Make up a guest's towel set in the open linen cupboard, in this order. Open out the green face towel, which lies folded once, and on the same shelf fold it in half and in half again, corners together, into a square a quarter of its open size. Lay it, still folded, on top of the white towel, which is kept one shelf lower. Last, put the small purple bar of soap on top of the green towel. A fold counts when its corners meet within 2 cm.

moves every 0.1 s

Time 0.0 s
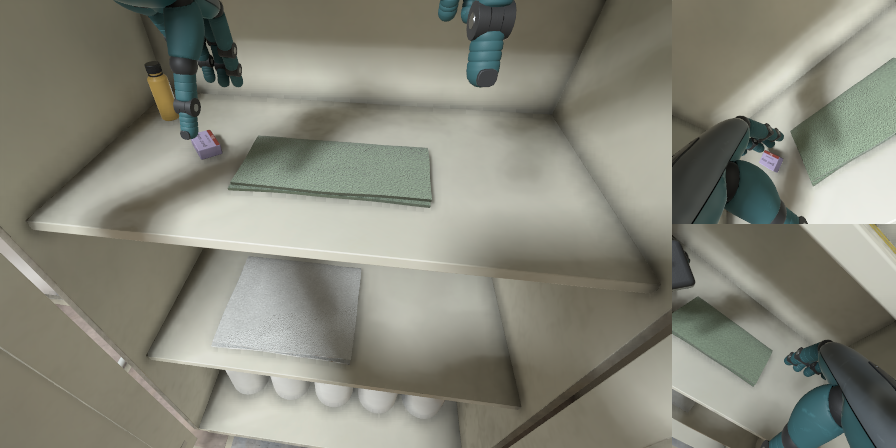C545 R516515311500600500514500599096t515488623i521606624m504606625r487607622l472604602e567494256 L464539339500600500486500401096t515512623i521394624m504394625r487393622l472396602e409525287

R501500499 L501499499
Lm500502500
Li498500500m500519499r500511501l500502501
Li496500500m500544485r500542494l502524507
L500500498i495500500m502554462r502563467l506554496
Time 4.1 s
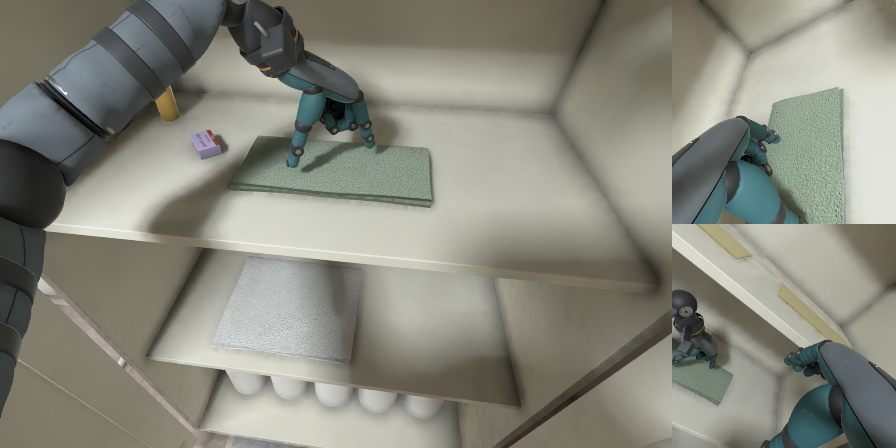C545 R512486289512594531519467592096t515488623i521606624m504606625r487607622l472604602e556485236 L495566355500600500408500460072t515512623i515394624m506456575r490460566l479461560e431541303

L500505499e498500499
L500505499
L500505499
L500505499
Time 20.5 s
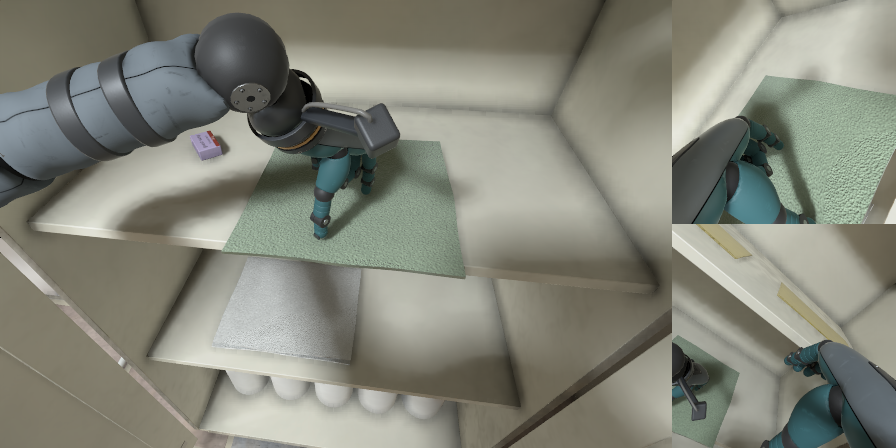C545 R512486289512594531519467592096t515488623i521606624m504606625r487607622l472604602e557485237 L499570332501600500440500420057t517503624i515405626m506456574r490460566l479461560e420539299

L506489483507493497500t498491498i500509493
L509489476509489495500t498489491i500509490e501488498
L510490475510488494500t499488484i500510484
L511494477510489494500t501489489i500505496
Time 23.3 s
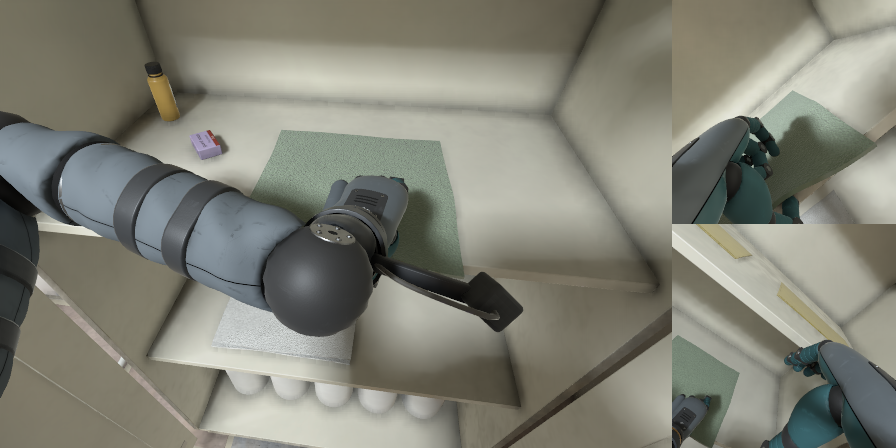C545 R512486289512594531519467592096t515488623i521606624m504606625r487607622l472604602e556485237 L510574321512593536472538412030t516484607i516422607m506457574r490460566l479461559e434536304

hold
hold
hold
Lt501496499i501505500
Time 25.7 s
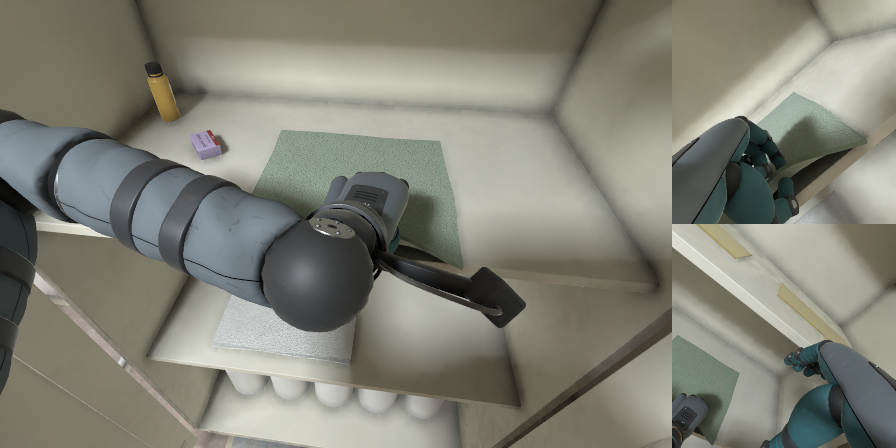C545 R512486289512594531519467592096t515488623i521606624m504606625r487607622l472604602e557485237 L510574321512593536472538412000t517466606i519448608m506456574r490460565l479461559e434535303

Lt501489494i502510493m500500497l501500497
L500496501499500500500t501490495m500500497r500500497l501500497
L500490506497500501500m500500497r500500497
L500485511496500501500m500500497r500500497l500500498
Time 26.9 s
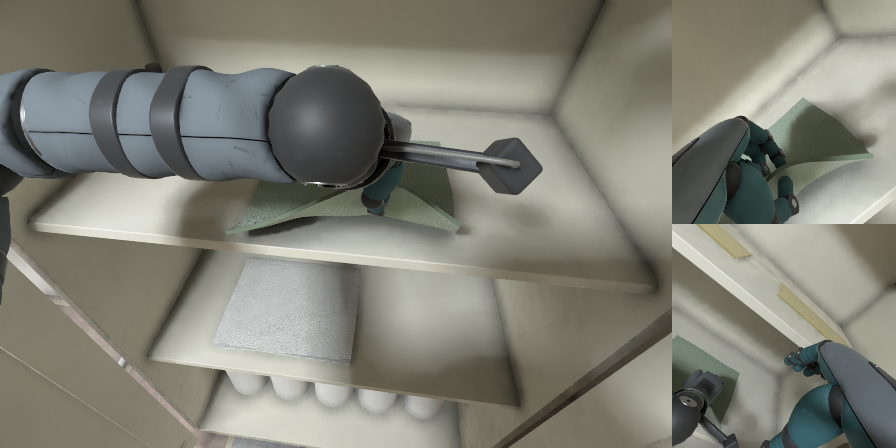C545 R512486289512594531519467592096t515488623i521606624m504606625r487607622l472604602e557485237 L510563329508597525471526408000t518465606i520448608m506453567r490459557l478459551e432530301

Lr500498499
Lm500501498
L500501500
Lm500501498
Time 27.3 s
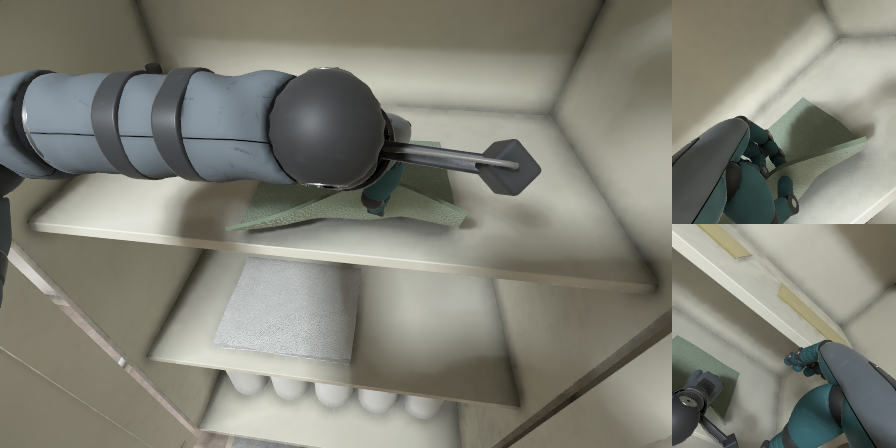C545 R512486289512594531519467592096t515488623i521606624m504606625r487607622l472604602e557485237 L510564329508597525471526408000t518465606i520448608m506454565r490457556l478458551e432530301

hold
Lm500501498
hold
hold
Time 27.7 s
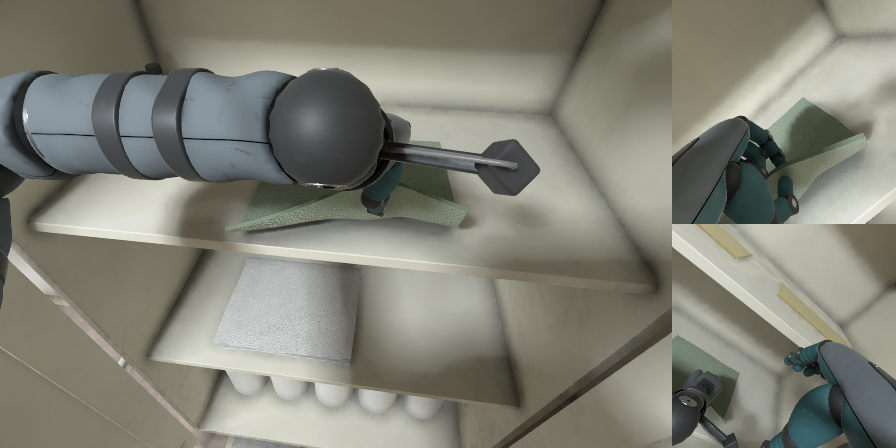C545 R512486289512594531519467592096t515488623i521606624m504606625r487607622l472604602e557485237 L510564329508597525471526408000t518465606i520448608m506455563r490457556l478458551e432530301

hold
hold
hold
hold
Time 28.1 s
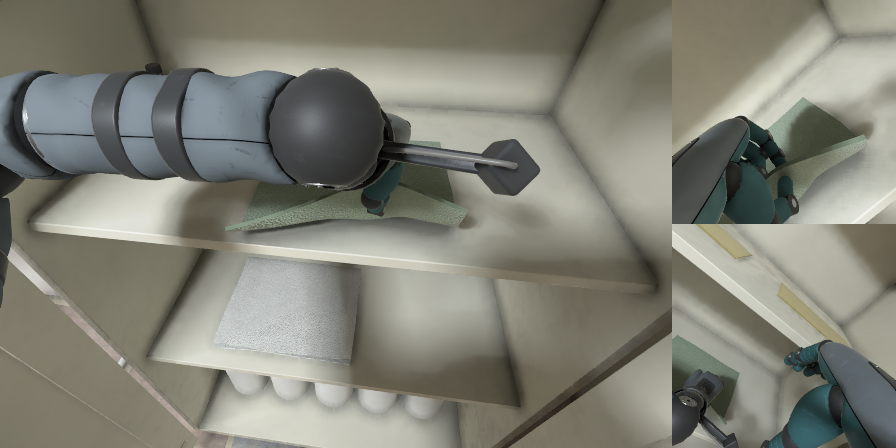C545 R512486289512594531519467592096t515488623i521606624m504606625r487607622l472604602e557485237 L510564329508597525471526408000t518465606i520448608m506455563r490457556l478458551e431530301

L499488509498500501500
L498478521496500502500
L497477533494500502500
L497481541493499502500
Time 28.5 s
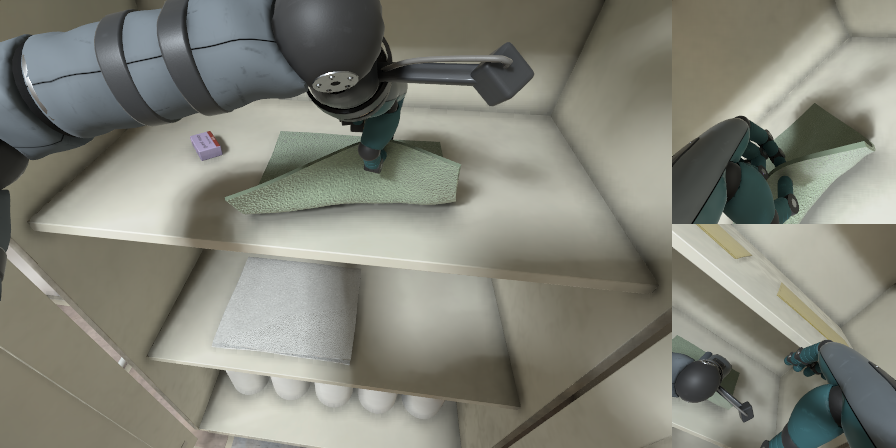C545 R512486289512594531519467592096t515488623i521606624m504606625r487607622l472604602e557485237 L509556340505598517470518406000t518465606i520449608m506455562r490457556l478458551e433528301

L498490547493497502500
L500501549494496502500
L502513546496496501500
L505521541499496500500e525509506
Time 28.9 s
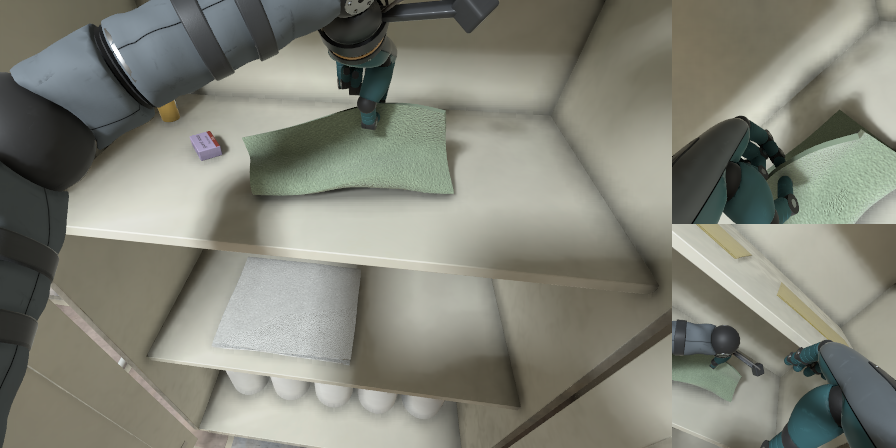C545 R512486289512594531519467592096t515488623i521606624m504606625r487607622l472604602e557485236 L509558361503600508475509403000t517465606i520449607m506455562r490457556l478458551e442530303

L506524532500495501500
L506524523500495501500
L505521516500497500500
L504517511500498500500
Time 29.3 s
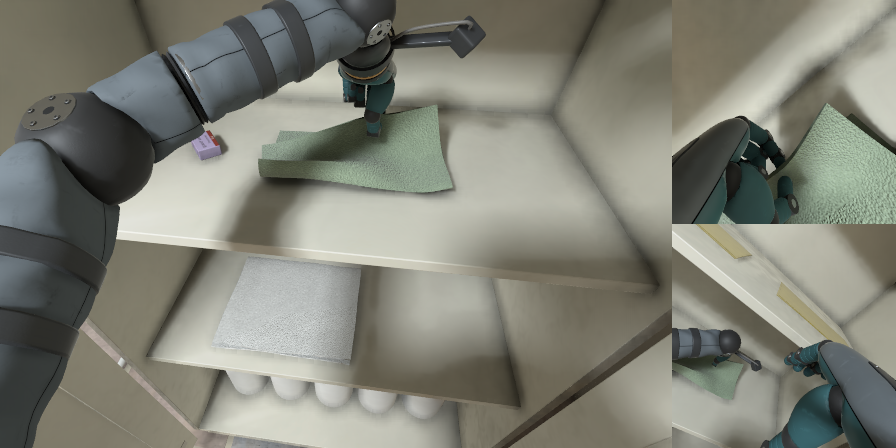C545 R512486289512594531519467592096t515488623i521606624m504606625r487607622l472604602e556485236 L512567371501600507481507402000t517465606i520449607m506455562r490457556l478458551e451534305

L503511507500498500500
L502508505500498500500
L501504502
hold
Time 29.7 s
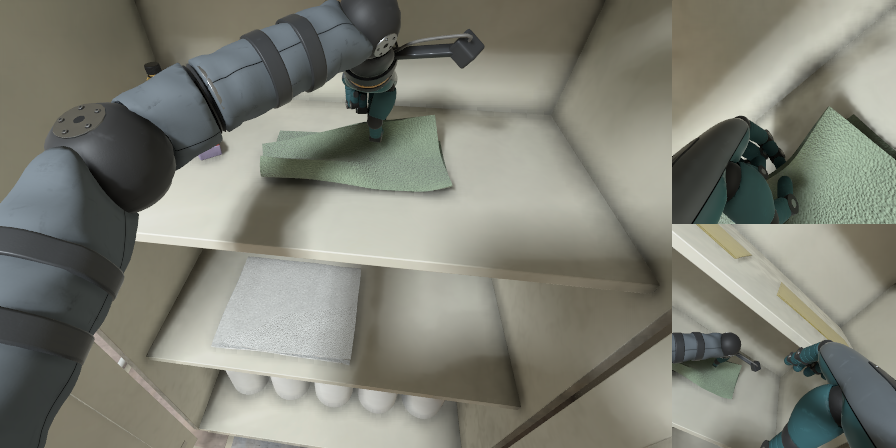C545 R512486289512594531519467592096t515488623i521606624m504606625r487607622l472604602e556485236 L513570373501600507483507402000t517465606i520449607m506455562r490457556l478458551e454536305

hold
hold
hold
hold
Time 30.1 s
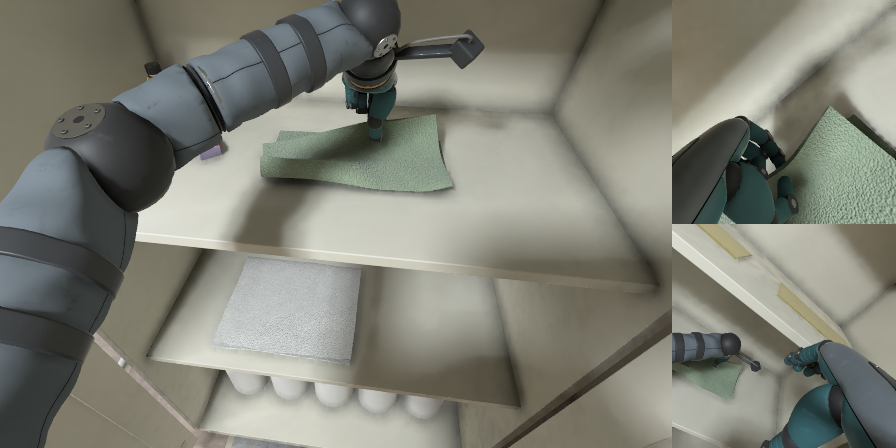C545 R512486289512594531519467592096t515488623i521606624m504606625r487607622l472604602e556485236 L513570373501600507483507402000t517465606i520449607m506455562r490457556l478458551e454536305

L499499498
hold
hold
hold
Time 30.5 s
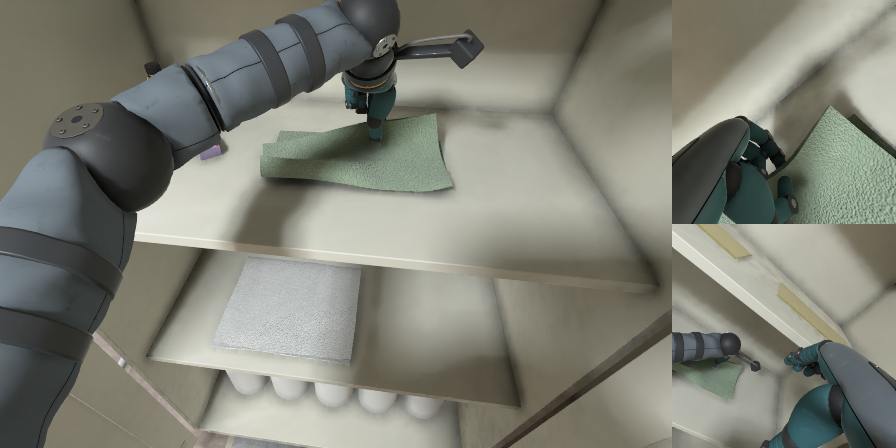C545 R512486289512594531519467592096t515488623i521606624m504606625r487607622l472604602e556485236 L512570373501600507483507402000t517465606i520449607m506455562r490457556l478458551e454536305

hold
hold
hold
L503495505501506499500
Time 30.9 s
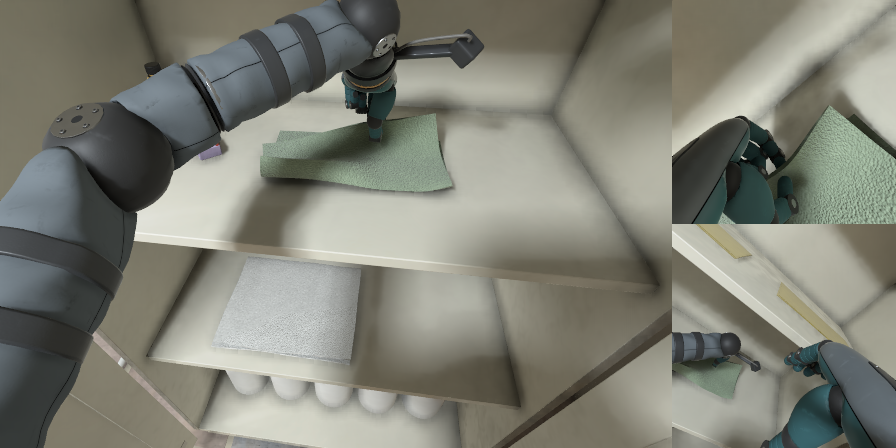C545 R512486289512594531519467592096t515488623i521606624m504606625r487607622l472604602e556485236 L513570373501600507482507402000t517465606i520449607m506455562r490457556l478458551e454536305

L507491512502511499500
L509493514502511499500
L509496513502509499500
L507498511502507500500
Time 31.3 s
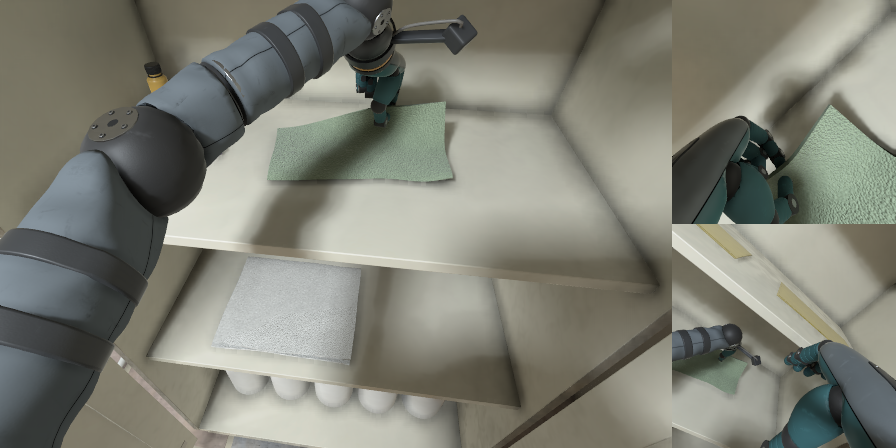C545 R512486289512594531519467592096t515488623i521606624m504606625r487607622l472604602e556485236 L517567380504600509467510406000t518465606i520449607m506455562r490457556l478458551e461536304

L505499508502506500500
L502500504
hold
hold
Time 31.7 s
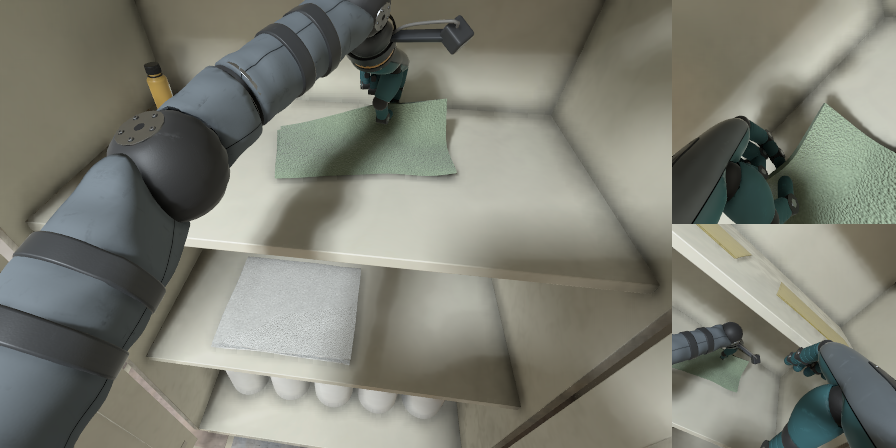C545 R512486289512594531519467592096t515488623i521606624m504606625r487607622l472604602e556485236 L518567382504599510463511408000t518465606i520449607m506455562r490457556l478458551e465536304

L499499498
hold
hold
hold
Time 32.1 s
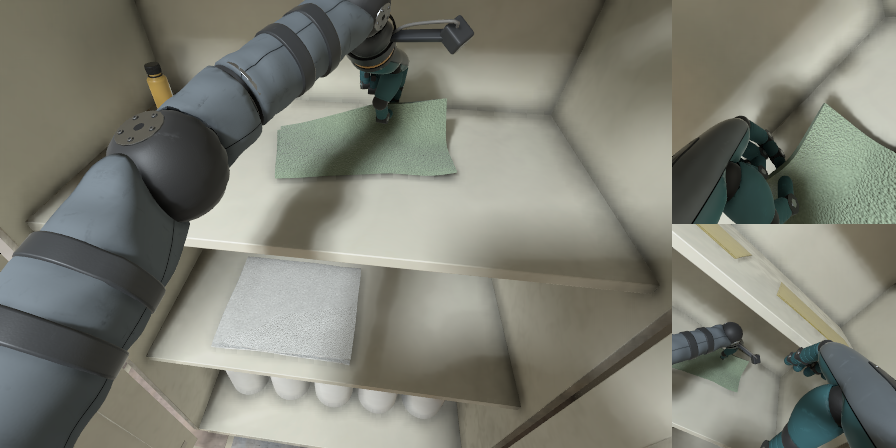C545 R512486289512594531519467592096t515488623i521606624m504606625r487607622l472604602e556485236 L518567382504599510463511408000t518465606i520449607m506455562r490457556l478458551e465536304

L500502498
L502505499
L503506499
L502505499i501509495
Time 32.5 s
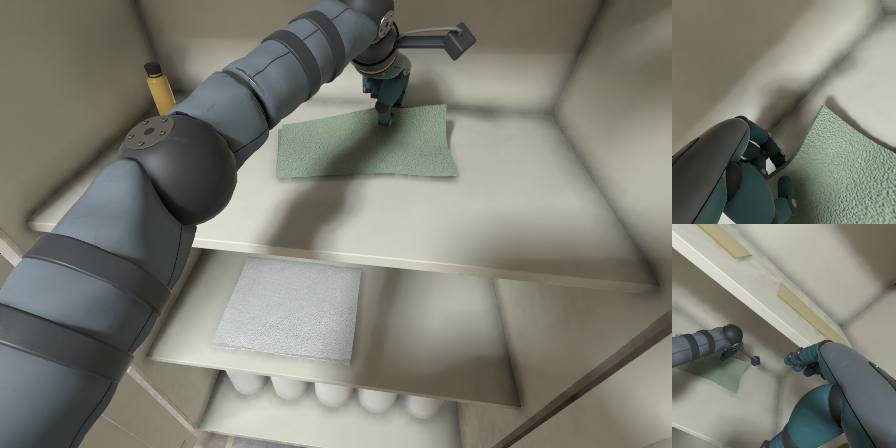C545 R512486289512594531519467592096t515488623i521606624m504606625r487607622l472604602e556485236 L519569382504599510463511408000t518465606i520449607m506455562r490457556l478458551e467537303

L500503499t500495497i500503497m500501503r500501502l500501501
Lt500503500i498492500m500502507r500501503l501501503
Lt499509501i497484500m500501507r500502508l501502507
Lt500511502i498484500r500501505l500501505
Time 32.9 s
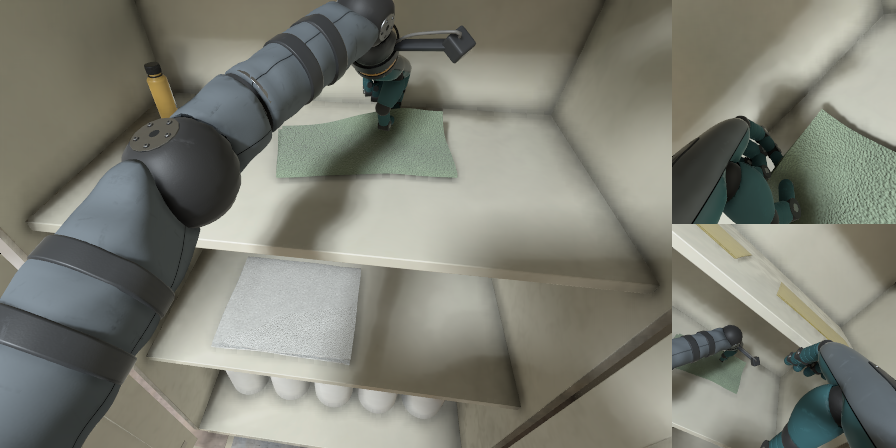C545 R512486289512594531519467592096t515488623i521606624m504606625r487607622l472604602e556485236 L519570383504599510463511408009t517471607i518437608m506457569r490459562l479461556e467538303

Lt500507501i499491500m500500502
Lt500502499m500500505r500500502l500500502
Lm500500504l501501502
L499499498r500500502l501500502
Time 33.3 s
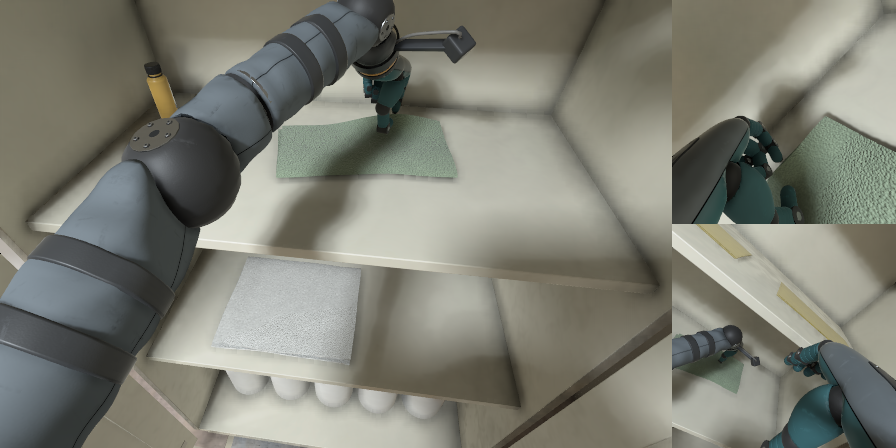C545 R512486289512594531519467592096t515488623i521606624m504606625r487607622l472604602e556485236 L519570383504599510463511408016t517475606i517431607m506457574r490459564l479461559e467538303

L499492499r500500502
L500484500r500501501l500500501
L498483498500501500500t499505500i499495500r500501501
L494487493499503500500t498510502i498490501
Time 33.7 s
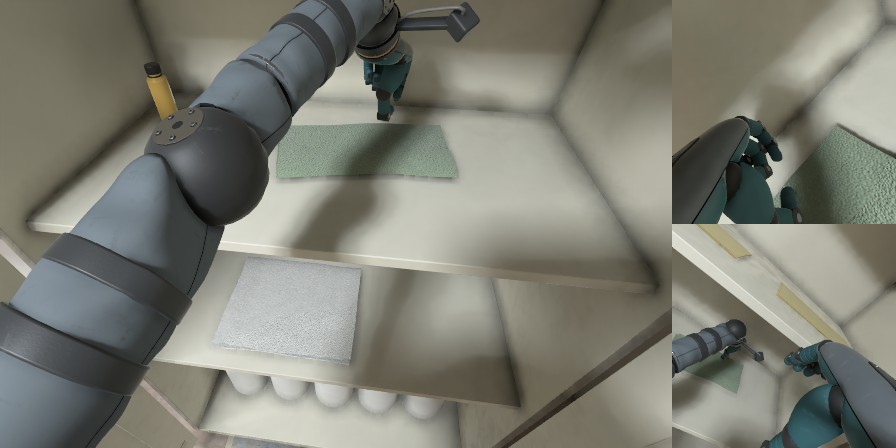C545 R512486289512594531519467592096t515488623i521606624m504606625r487607622l472604602e556485236 L519564383504599509462510408021t517478606i517428608m506457574r490460566l479461560e473534301

L490489490499504501500t497514509i498485509
L488491489499504501500t499514514i499484517
L488493486498506501500t502517514i500484514
L485497482497508501500t502512509
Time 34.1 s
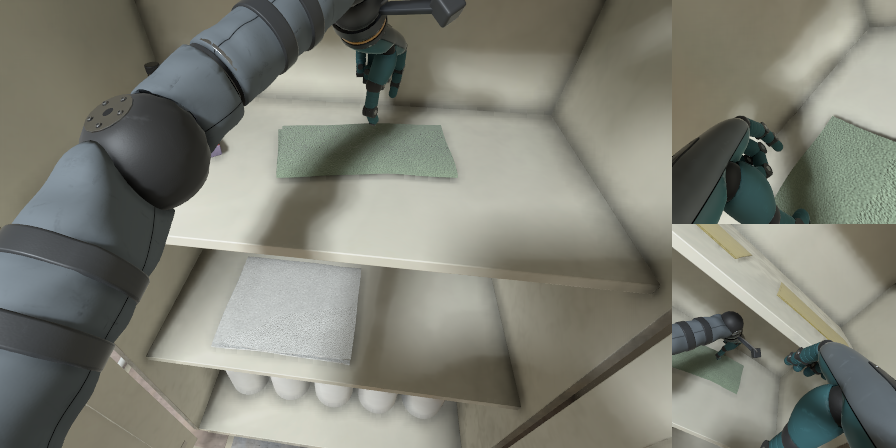C545 R512486289512594531519467592096t515488623i521606624m504606625r487607622l472604602e556485236 L514560378503600507454508411052t516498622i515406625m506456574r490460566l479461560e462533304

L484502480497510501500t500507504i500496502e465503505
L486505483498509501500t500503501i500499500
L489505487498507501500t499501500
L492505489498506500500
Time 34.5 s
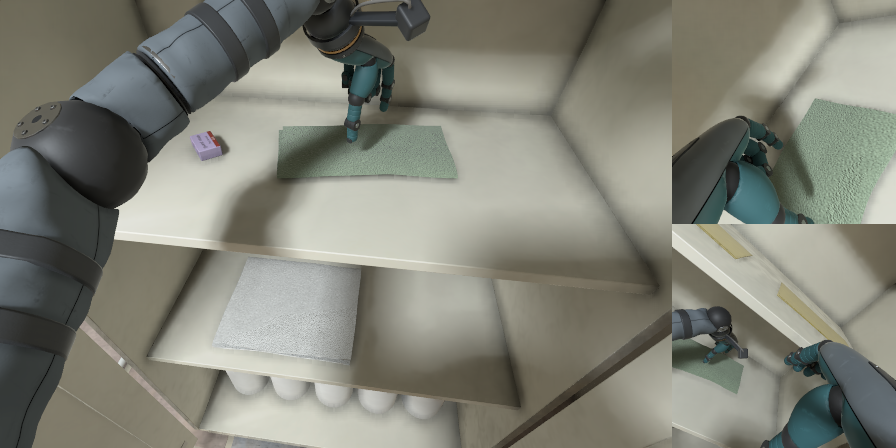C545 R512486289512594531519467592096t515488623i521606624m504606625r487607622l472604602e557485236 L508563372502600504444504418057t516503625i515404625m506456574r490460566l479461560e449535305

L495503492499504500500
hold
L499500498
L500500498
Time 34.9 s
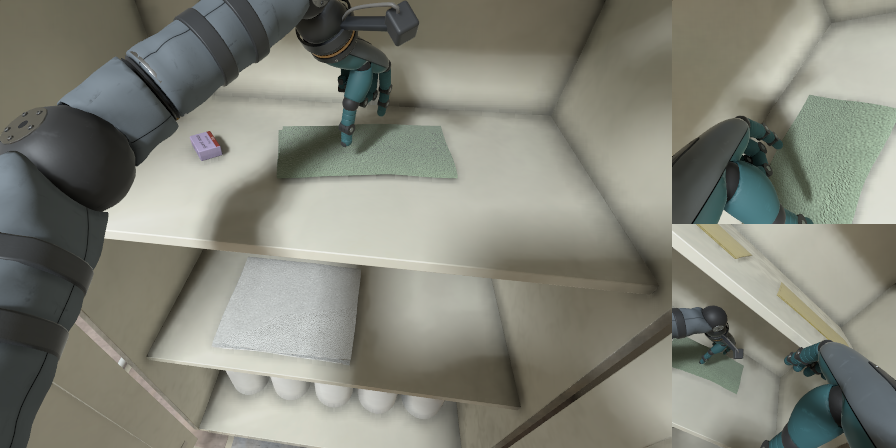C545 R512486289512594531519467592096t515488623i521606624m504606625r487607622l472604602e557485236 L507563371502600503442504419057t515503624i515404625m506456574r490460566l479461560e446536305

hold
L500502498499503501500
L501508497498510502500
L501513497498514502500
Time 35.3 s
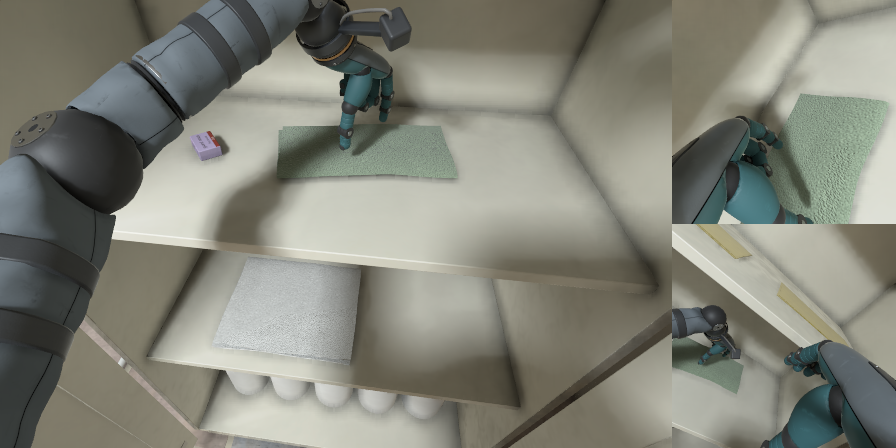C545 R512486289512594531519467592096t515488623i521606624m504606625r487607622l472604602e557485236 L508566370501600501434501425057t515503624i515404625m506456574r490460566l479461560e447537306

L500515497498511501500
L500514497499506500500
L500511498
L500507497500497500500
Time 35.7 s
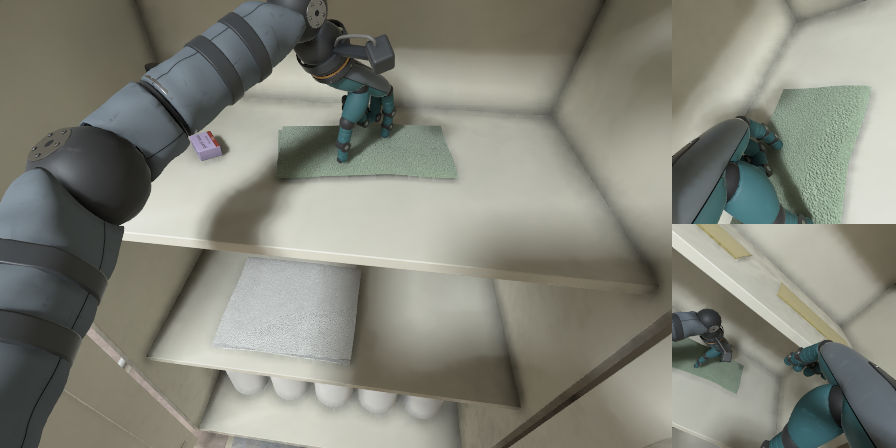C545 R512486289512594531519467592096t515488623i521606624m504606625r487607622l472604602e557485236 L508572370500600499428500430057t515503624i515404625m506456574r490460566l479461560e447541306

L501503493500490500500
L502501490500485500500
L502500489500483500500i500501501
L502500488500483500500
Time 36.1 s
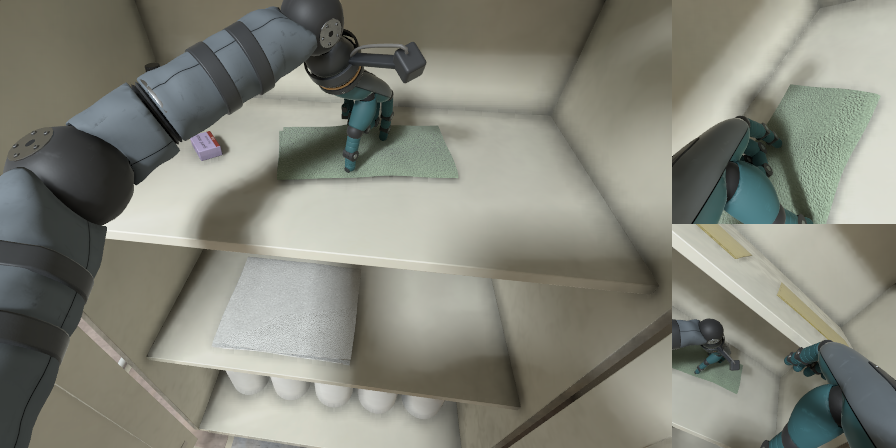C545 R512486289512594531519467592096t515488623i521606624m504606625r487607622l472604602e557485236 L509572366501600500446500416059t515503624i515402625m506456574r490460566l479461560e444541306

L502500488500483500500e499492499
L502500489500483501500i500503501
L503500489499483500500
L503500488499483500500t500502500i500501501
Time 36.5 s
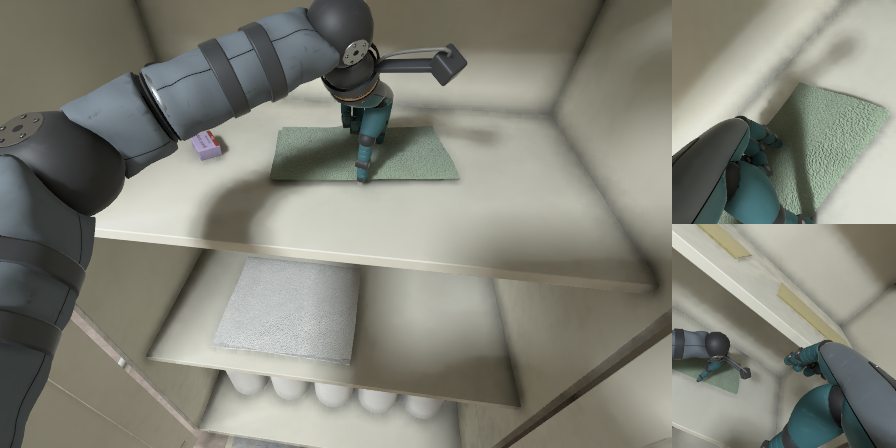C545 R512486289512594531519467592096t515488623i521606624m504606625r487607622l472604602e557485236 L510572361501600500469500405059t515503624i515402625m506456574r490460566l479461560e444537305

L502500488500483500500
L503500489500483500500
L503500489499483500500i500503500
L503500488499483501500i500504500
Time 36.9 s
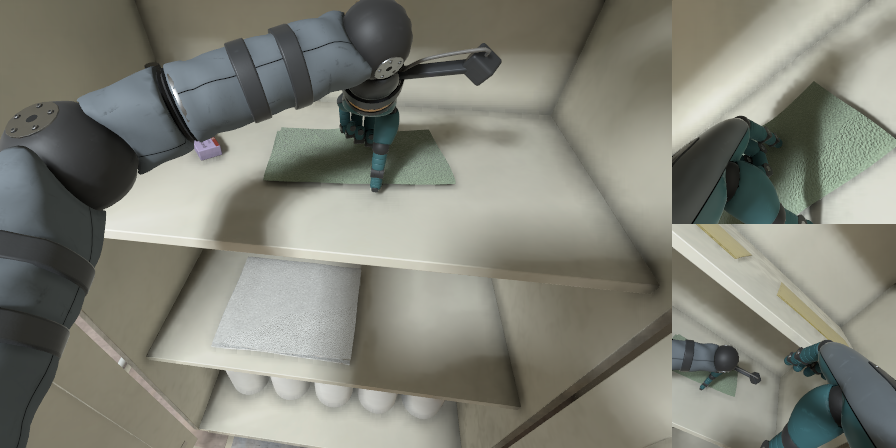C545 R512486289512594531519467592096t515488623i521606624m504606625r487607622l472604602e557485236 L511572357501600500495500400061t515505624i515401626m506456574r490460566l479461560e447535305

L502500488500483501500
L502500489500483500500
L503500489499484500500
L503500489499484500500t500502500i500499500
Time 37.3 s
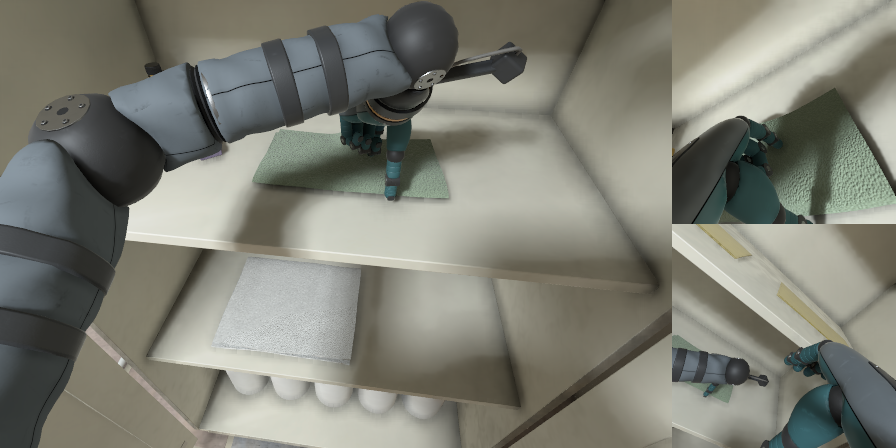C545 R512486289512594531519467592096t515488623i521606624m504606625r487607622l472604602e557485236 L512572352500600500521500402060t515505624i515403625m506456574r490460566l479461560e453534305

L502500488500483500500i500498500e517495498
L502500488500483500500e517495497
L502500489499483500500i499500500e519497497
L502500489499483500500e519495496
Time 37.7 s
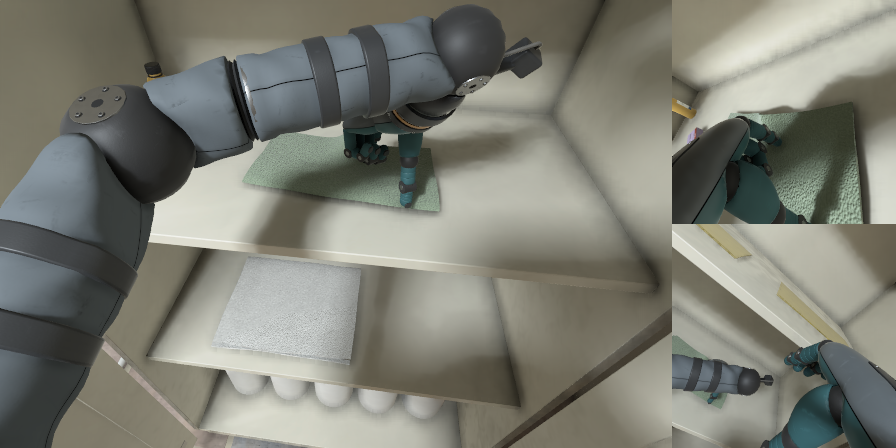C545 R512486289512594531519467592096t515488623i521606624m504606625r487607622l472604602e556485236 L513572348500600500546500411064t515507624i515399625m506456574r490460566l479461560e460532304

L502500488500483500500e517493495
L502500488500483500500i500501501e518496495
L502500489500483500500
L502498490500486500500i500502501
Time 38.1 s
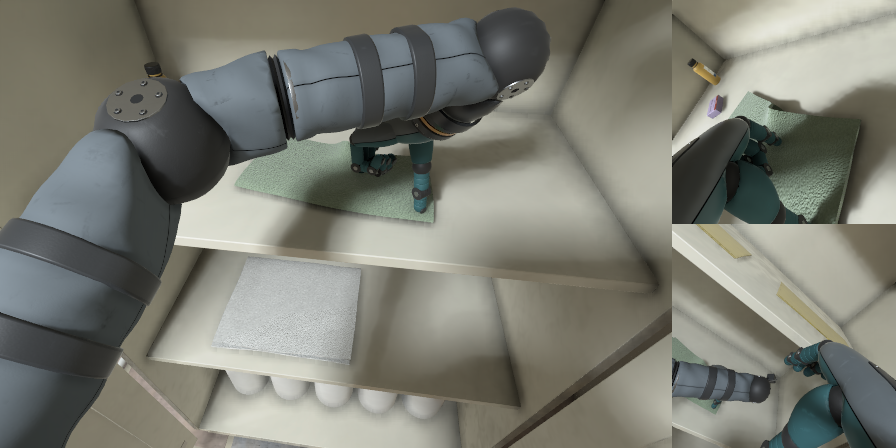C545 R512486289512594531519467592096t515488623i521606624m504606625r487607622l472604602e556485237 L514571343500600501567500426064t515507624i515399625m506456574r490460566l479461560e467530301

L501495494
L500491498e504492496
L499490499e504489496
L498490496501502500500t500495500i500502500e498490497
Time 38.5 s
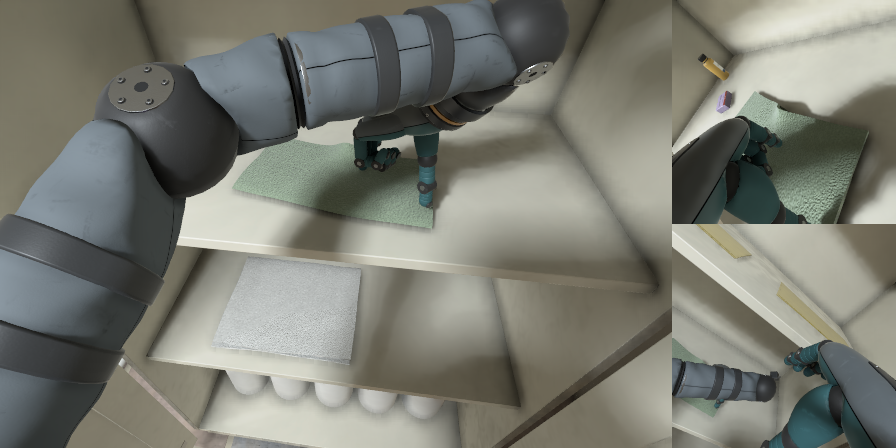C545 R512486289512594531519467592096t515488623i521606624m504606625r487607622l472604602e556485236 L515568343500600500569500428063t515506624i515401626m506456574r490460566l479461560e470527300

L497491488503509501500t500490500i500507500e487489500
L495492481504514503500t500489497i500510498e480485499
L493493479505516503500t500490491i500509493e479482497
L493493479505516503500t500488483i500510486e479480494
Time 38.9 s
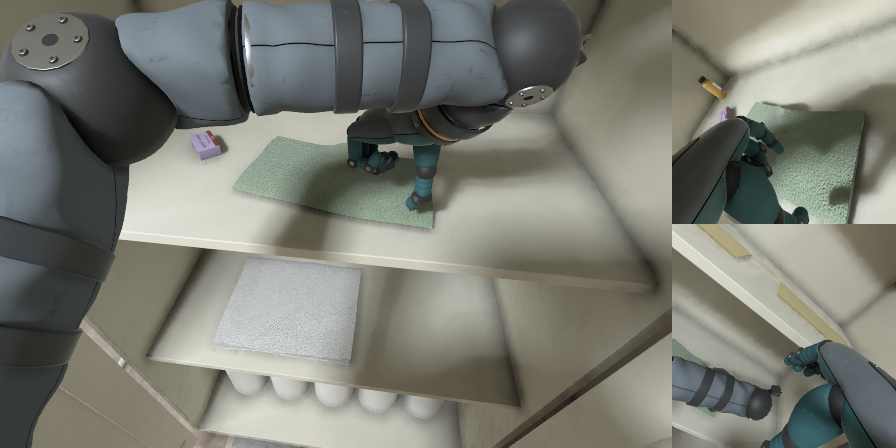C545 R512486289512594531519467592096t515488623i521606624m504606625r487607622l472604602e556485237 L513565335497600508552508415041t515491619i515414621m506456574r490460566l479461560e462520299

L494494479505516503500t501490489i501509489e481482493
L494497479506516503500t499497500i500505497m500500499r500500499l500500499e482488495
L494499480506515503500t500499496i500501496m500500501r500499500l501500500
L494499481506515502500t500500498i500500499m500500501r500499500
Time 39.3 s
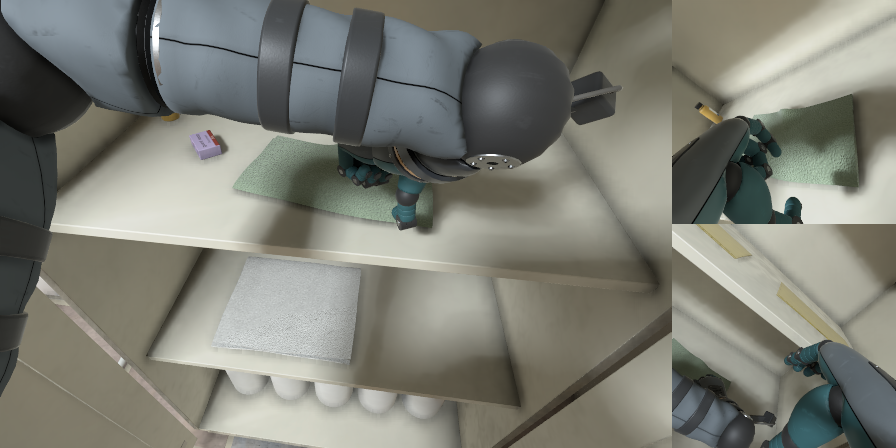C545 R512486289512594531519467592096t515488623i521606624m504606625r487607622l472604602e556485237 L510563327496598518530519406031t516485610i515421611m506457574r490460566l479461560e454514297

L494501482507516502500t500496497i501504499m500500498r500500498l500499499
L494504483507515502500t500500498i500501497m500500499r500501500l499500500
L494505483507515501500t500498499i500502499l500500499
L494506484508515501500t500502499i499497499m500500501r500500501l500500501
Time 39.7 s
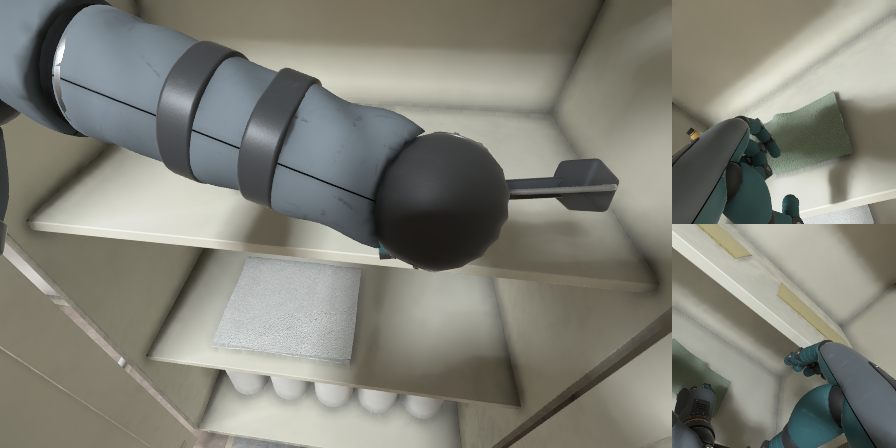C545 R512486289512594531519467592096t515488623i521606624m504606625r487607622l472604602e556485237 L508565320499595530507530405028t516483608i516423610m506457573r490460566l479461559e446513296

L494507485508514501500t500499500i500499500
L494506486506512500500t500496499i500504498m500500498r500499498l500500499
L495505488505511500500t500491498i501509497m500500497r500500497l501500497e488499498
L496504491504509501500t500502499i500499498m500500501r500500501l501500500
